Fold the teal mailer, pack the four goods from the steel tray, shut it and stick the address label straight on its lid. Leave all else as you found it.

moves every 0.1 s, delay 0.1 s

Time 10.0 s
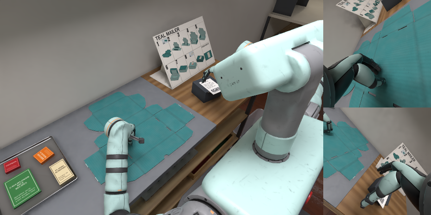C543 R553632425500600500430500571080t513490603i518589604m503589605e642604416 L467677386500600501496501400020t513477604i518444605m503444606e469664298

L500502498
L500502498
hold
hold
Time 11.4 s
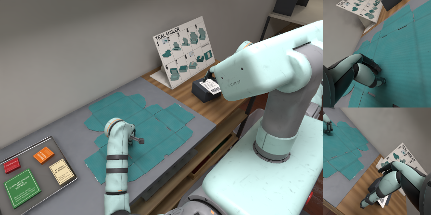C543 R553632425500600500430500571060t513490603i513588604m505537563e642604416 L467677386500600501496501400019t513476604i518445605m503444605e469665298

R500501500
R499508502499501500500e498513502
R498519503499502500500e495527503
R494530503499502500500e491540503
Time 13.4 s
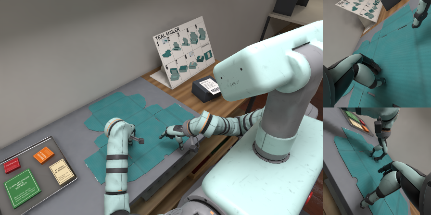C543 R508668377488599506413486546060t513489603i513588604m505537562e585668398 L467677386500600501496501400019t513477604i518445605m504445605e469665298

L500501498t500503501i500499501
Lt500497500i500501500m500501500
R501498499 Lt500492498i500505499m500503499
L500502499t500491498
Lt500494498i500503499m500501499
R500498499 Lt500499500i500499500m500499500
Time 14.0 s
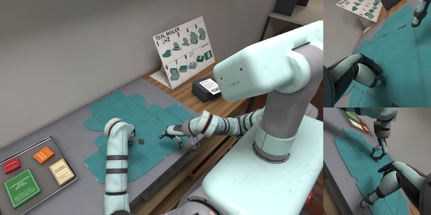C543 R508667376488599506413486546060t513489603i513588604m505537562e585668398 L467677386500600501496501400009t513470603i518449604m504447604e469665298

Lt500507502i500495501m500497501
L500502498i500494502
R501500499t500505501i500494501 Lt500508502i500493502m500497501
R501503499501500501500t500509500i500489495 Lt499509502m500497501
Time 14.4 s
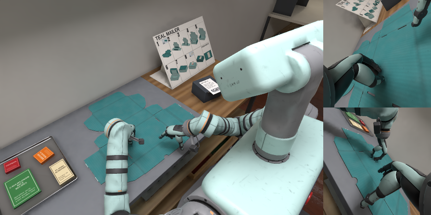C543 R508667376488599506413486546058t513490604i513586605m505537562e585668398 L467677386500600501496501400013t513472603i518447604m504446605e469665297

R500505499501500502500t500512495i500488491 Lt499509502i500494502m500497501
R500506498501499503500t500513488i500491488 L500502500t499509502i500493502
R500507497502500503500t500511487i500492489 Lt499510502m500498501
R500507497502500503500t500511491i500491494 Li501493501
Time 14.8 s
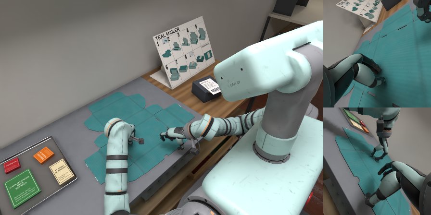C543 R508670376484598509413482546034t513507595i513570594m505537562e588668400 L467677386500600501496501400018t513475604i517446605m504443605e469664298

R500507497501500503500t500502500i500499500 L500502498t499508501
R500507497501500502500t500507499i501493497m500500498 Lt499508501
R500506498501500502500t500501498i500498499m500499500
R500504498501500502500t500502498m500500501 L500502499m500501500
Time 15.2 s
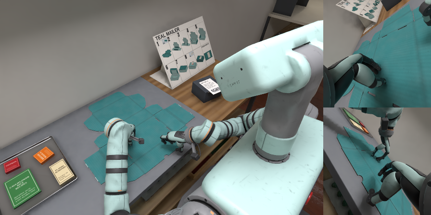C543 R508674375480597510414478546023t513514592i514563591m505537561e591667401 L467677386500600501496501400023t513478605i518442606m504443606e469665298

R500502498501500502500t500501499m500500501 Li500498500
Rt500504499i501495499m500500499
Rt500501499i500500501m501500500 Li500499501
R500499499t500502500i500497500m500500499 Lt500505500i499500500
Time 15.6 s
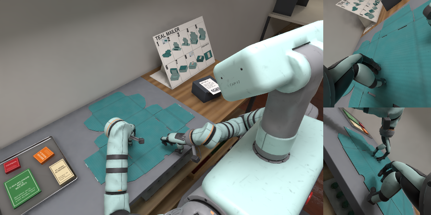C543 R508675375479597511414476545021t513516590i514562591m506536562e592667401 L467677386500600501496501400024t512479605i518441606m504444606e469664298

Rt500499500i499502500m500500501 Lt500504500i499501500
R500500499i500502500 L500502498
R500502500499500498500 Lt500501500i500502500
R499504500499500497500 Li500503500
R499505500498500497500 Lt501499501
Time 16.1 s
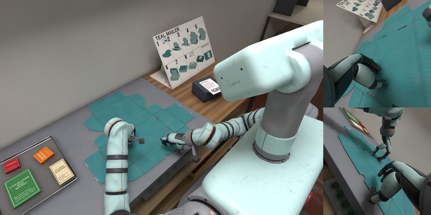C543 R508676375480598510414478546022t513515590i514564591m505536563e591667401 L467677386500600501496501400026t512481605i518441606m504444606e469665298

R499505500498500497500 Li500504500
R499505500498500496500 Lt501498500i500504499
R498504501498500497500 Lt500497500i500504499
R498504501499500497500 Li500501499
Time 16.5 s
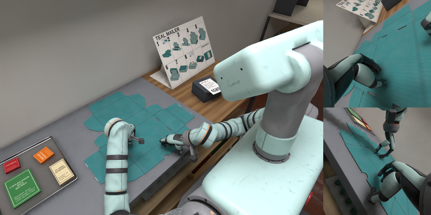C543 R507679375485599507413484546022t513515590i514564591m505536563e591667401 L467677386500600501496501400023t513480605i518445605m504444606e469664298

R499503500499500498500 Li500499500
Lt500497499
hold
Lt500496499
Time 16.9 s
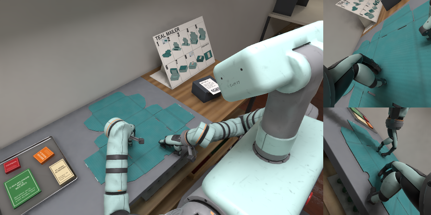C543 R507680375488599506412486546022t513515590i514564591m505536563e590667400 L467677386500600501496501400022t513479605i518445605m504444606e469664298

hold
Lt500495499
R500500500 Lm500501500
Lt500494499
R501500500
hold
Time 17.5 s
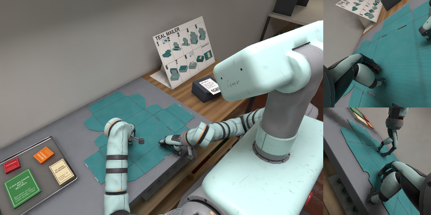C543 R507680375487599506412486546022t513515590i514564591m505536563e591667401 L467677386500600501496501400018t513476604i518445605m504445605e469664298

R500500499
R499500500
R499500501 Lt500499500i500499501
R499500501
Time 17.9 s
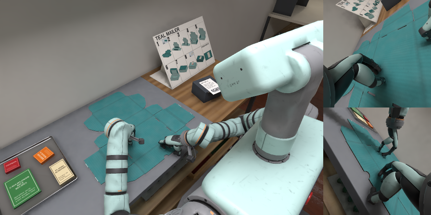C543 R506681375488599506412486546022t513515590i514564591m505536563e591667401 L467677386500600501496501400017t513475604i518445605m504445605e469665298

R498500502 L500502499t501500500i500498501m499500500
R498500502 Lt500501500i500498500
R498500502 Lt500502500i500497500m500500499
R498499502
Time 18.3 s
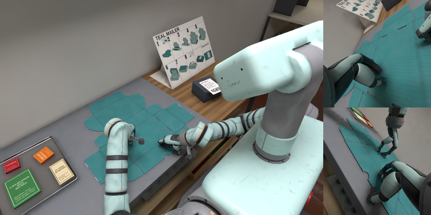C543 R506681376488599506412486546023t513514590i514564591m505536563e590667401 L467677386500600501496501400017t513475604i518445605m503445605e469665297

R498499503t500501501 Lt500503500m501500500
R497500503 Lt500503501
R497500503 Lt500503501
R497500503 Lt500503501
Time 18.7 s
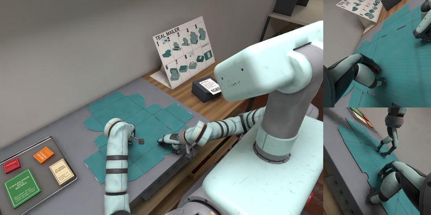C543 R505681377488599506412486546024t514513591i514564591m505536563e590666402 L467677386500600501496501400019t513476604i517444605m504445605e469665298

Rt500503500
R498499502
Lt500504501
Rt500504499
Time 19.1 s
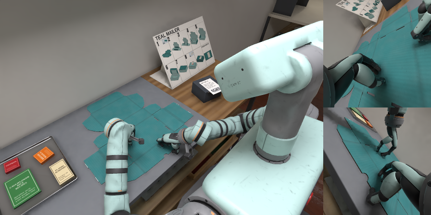C543 R504681378488599506412487546024t514513591i514564591m505536563e590666402 L467677386500600501496501400019t512476604i517444605m504445605e469664298

Rt500505499
Lt501504501i501500500
Rt500505499
R499498500
R499496501t500506498
R499495501 Lt502505501i500500501
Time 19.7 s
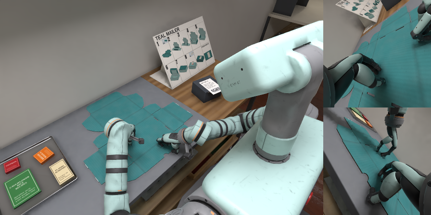C543 R504680378488599506412486546024t514514591i514564591m505536563e589666402 L467677386500600501496501400019t512476604i518444605m504445605e469664298

R499494500
R499492500
R499491500
R499491500t499500500
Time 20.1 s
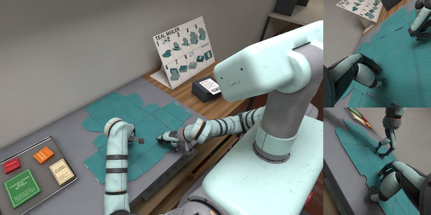C543 R504678378488599506412486546019t514518589i514564591m505536563e588666402 L467677386500600501496501400021t513478605i518444606m504445605e469664298

R499491501t499497501
R498490501 Lt501502500i499500499
R498490502
R498490503
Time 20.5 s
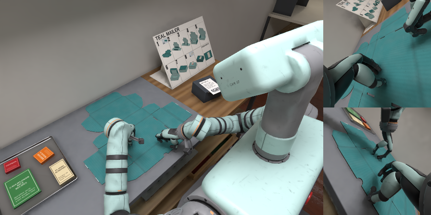C543 R503674379488599506412486546021t513516590i514564591m505536563e586666402 L467677386500600501496501400021t513478604i518444605m504445605e469664298

R498492502 L501501499
hold
L501502499t501501500
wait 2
L500498499t501508501i501492500m500492500
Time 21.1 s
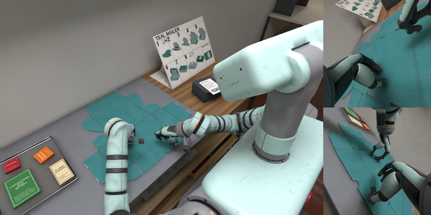C543 R503672380487599506412486546022t513516590i514564591m505536563e585666402 L467677386500600501496501400021t513478604i517444605m504445605e469664298

L500495499t501516500i501485500m499485500
L501492499t500520500i501481500m500483500
L502491499t499517499i500483500m500483500
L502494499500502500500t499515500i500484500m500483500
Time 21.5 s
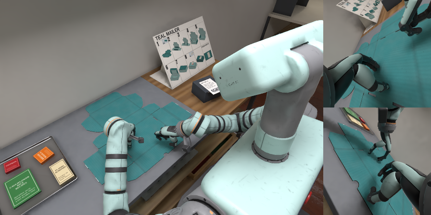C543 R503672380488599506412486546022t513516590i514564591m505536563e585666402 L467675386500600501496501400058t513497605i518425605m504427605e468664298

L503497498501505499500t500514499i499487500m500483500
L505498496501507499500
L507499494501508500500i500495499
L507500495501506500500
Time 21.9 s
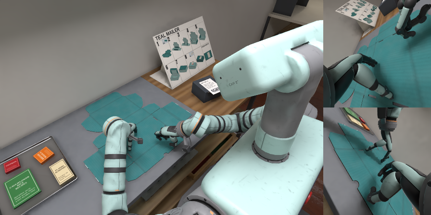C543 R503672380488599506412486546022t513516590i514564591m505536563e585666402 L469675384500600502486502401081t513510604i517412605m504411605e467664297

L505502497501503500500
L503505498
L502506499
L501503499
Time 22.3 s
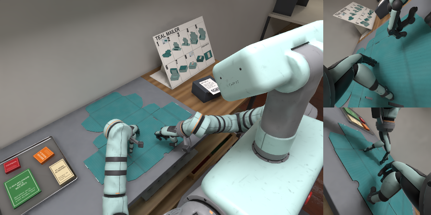C543 R503672380488599506412486546022t513516590i514564591m505536563e585666402 L470677384500600503484503401081t513510603i518410604m504410605e468665296

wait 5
L501499500
hold
hold
hold
L501499499
L501501499
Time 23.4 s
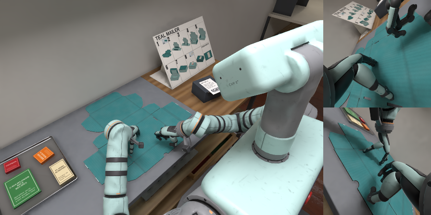C543 R503672380488599506412486546022t513516590i514564591m505536563e585666402 L470677384500600503484503401081t513510603i518410604m504410605e469665296

L501502499
L501503499
hold
Lm500501500
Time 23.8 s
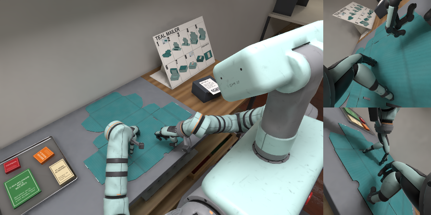C543 R503672380488599506412486546022t513516590i514564591m505536563e585666402 L470678384500600504484504401081t513511603i518410604m503410605e469665295

hold
L500503500
Lm501501501
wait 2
B496500500
Lt500499500 B484500500
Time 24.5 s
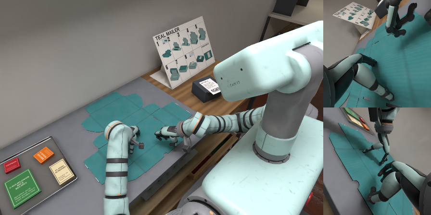C543 R503673379488599506412486546022t513516590i514564591m505536563e585666401 L470678384501600504484504401081t513511603i518410604m503410605e469665295

L502502497498501500500 B468500500
L505502494 B457500500
Lm502506502 B452500500
Lt504500500m502507502 B454500500
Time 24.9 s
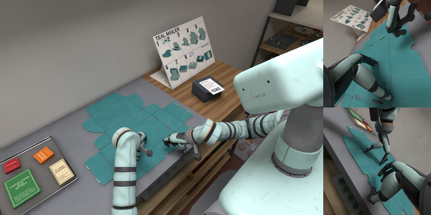C543 R516672367487599506412486546022t513516590i514564591m505536563e598666389 L483678371500600503483503401081t511510603i518410604m503409605e481665283

Lm501505502 B464500500
Lm500501500 B479500500
Lt502501500m500499500
Lm500500499
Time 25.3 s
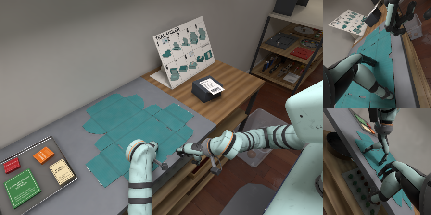C543 R523672359487599506413486546022t513516590i514564591m505536563e605666382 L491678364500600503483503401081t514510603i518410604m504412606e488665276

hold
Lt499499500m498499500
Lt498498500m498498501
Lt498497500m497498501
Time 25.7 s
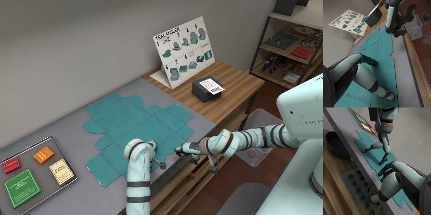C543 R522672360487599506412486546022t513516590i514564591m505536563e605666382 L490678364501600503483503402081t514511603i518410604m504411605e488665276

Lt500497500
Lt500497501
Lt500496501
Lt499495501
L500499500500500500500t499494501
Lt499494501m498500501
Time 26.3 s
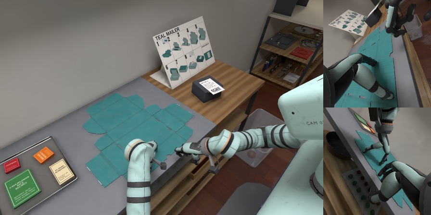C543 R522672360487599506412486546022t513516590i514564591m505536563e605666382 L490678364501600503483503402081t514509603i518410604m503410605e488665276

Lt499496501
Lt498497500m500501500
Lt499499500
Lt499499500m501501500
Lm501502500
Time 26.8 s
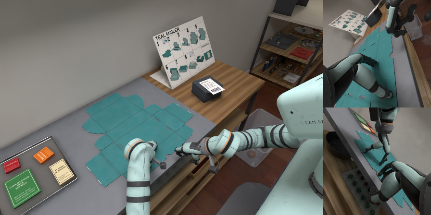C543 R522672360488599506412486546022t513516590i514564591m505536563e604666382 L490678365501600503483503402081t513507603i518410604m503410605e488665276

hold
Lm501502500
hold
hold
hold
Lm501502501
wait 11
Lm501503500
hold
hold
hold
hold
hold
Lm500501500
Lm500501501
hold
hold
hold
hold
hold
hold
Lm499500500
hold
hold
hold
hold
hold
hold
Lt500499500m500499500
hold
hold
hold
hold
hold
hold
hold
Lm499499500
hold
R501499501 L501498499
R501499510500501499500 L501490498t501499500
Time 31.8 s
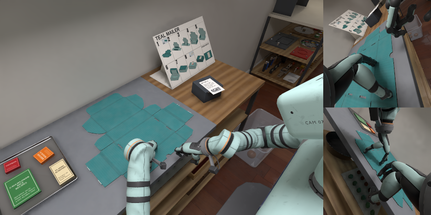C543 R522673360488599506412486546022t513516590i514564591m505536563e605666382 L490678364501600503483503402081t513506603i518410604m503410605e488665276

R502499520499502499500 L500481498t500502501
R503499525499502499500 L500482498500498500500t500504501m501500500
R503498527499502498500 L499488497499495500500
R503497529499503498500 L495493496499492500500t500502500
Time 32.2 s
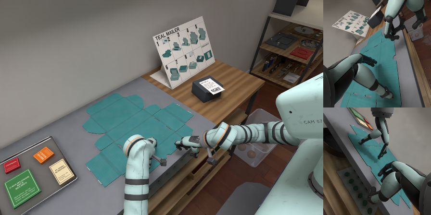C543 R523673371490599505414489549022t513516590i514564591m505536563e609662387 L489671364501600502486503401081t513510603i518410604m503410605e485663277

R502498531498503498500 L491495496499491500500
R500498532498503497500 L487496495498490500500
R500498532499503497500 L483497494498489500500
R500498533499503498500 L478497493499488500500
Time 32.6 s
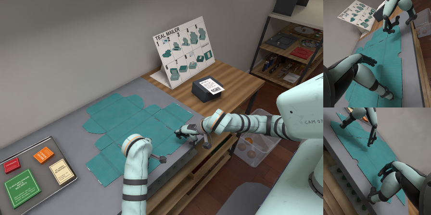C543 R523672385495600502415494553022t513516590i514564591m505536563e612657393 L484670362501600500502500400081t513510603i518410604m504410605e484662276

R499498534499503498500 L474497492499488500500e496498497
R498498535499503498500 L471497491498488500500
R497498535499503498500 L469498491498488500500
R496498534498503497500 L467498492498487500500
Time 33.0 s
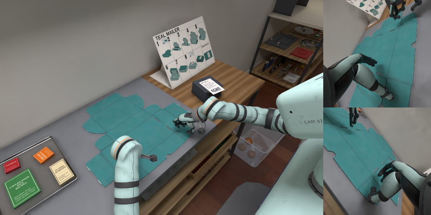C543 R522672401498600500418499557022t513516590i514564591m505536563e613652397 L471670358502600498520498402081t513510603i518410604m504410605e481661274

R495498533498504497500 L467498493498487500500
R495499532499504498500 L467498494498488500500
R494498531499503498500 L469498495498488500500
R494498531499503497500 L471498496498488500500
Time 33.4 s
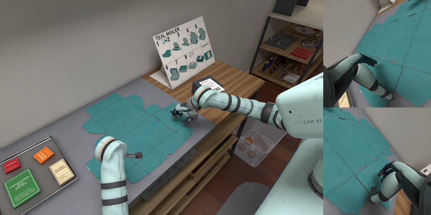C543 R519672415502600497421504561022t513516590i514564591m505536563e609648400 L457669356503600495538494408081t513510603i518410604m504410605e477657273

R493498531499503498500 L473499498498488501500
R492498530499503498500 L476498500499488501500
R491498529499503498500 L478497502499488500500
R491500527499504498500 L481499503499489500500
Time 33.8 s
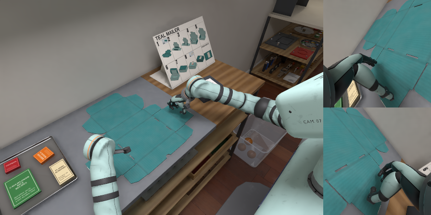C543 R516672429506600494424509564022t513516590i514564591m505536563e602643402 L445669356505600493554492416081t513510603i518410604m504410605e475654276

R492502526499504498500 L483501504499490500500
R492505524499503498500 L485504505499490500500
R491508522500503499500 L487506505499491500500
R491509520500503499500 L488507504499492500500
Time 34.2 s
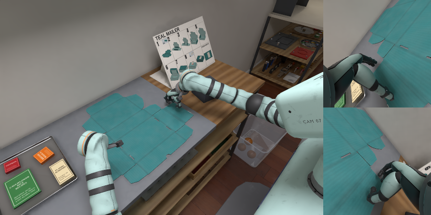C543 R512675440509599491428513568022t513516590i514564591m505536563e594640403 L438672358507599492566489426081t513511603i518411604m504410605e474651280

R492508516500503499500 L489506504499492499500
R495505508 L494504502
L499500500
R501498499
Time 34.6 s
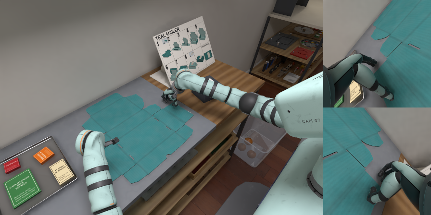C543 R509678445510599490430514570022t513516590i514564591m505536563e589638402 L435674360509599491571488431081t513511603i518411604m504410605e474650282

hold
R501498499500500500500
hold
R500499498
